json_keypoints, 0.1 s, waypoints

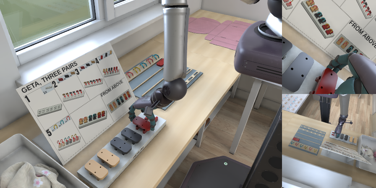R 394 281 58, 0 -2 -100, 100 -9 1, 75, tips 15 2 124, 24 92 125, 6 92 125, -10 43 56, -22 42 51. Base. Camera 58 839 703, 41 -67 -61, -85 -52 0
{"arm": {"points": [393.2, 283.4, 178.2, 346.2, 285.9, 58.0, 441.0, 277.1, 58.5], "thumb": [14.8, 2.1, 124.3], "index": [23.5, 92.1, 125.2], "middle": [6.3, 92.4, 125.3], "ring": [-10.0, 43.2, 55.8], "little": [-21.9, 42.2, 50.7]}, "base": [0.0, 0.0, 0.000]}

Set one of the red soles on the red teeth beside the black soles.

{"arm": {"points": [393.5, 283.1, 176.9, 353.8, 284.9, 56.7, 434.2, 277.4, 57.1], "thumb": [15.5, 16.7, 124.3], "index": [23.0, 84.9, 125.6], "middle": [6.3, 85.1, 125.1], "ring": [-10.1, 43.5, 55.7], "little": [-21.6, 42.2, 50.6]}, "base": [0.0, 0.4, 0.000]}
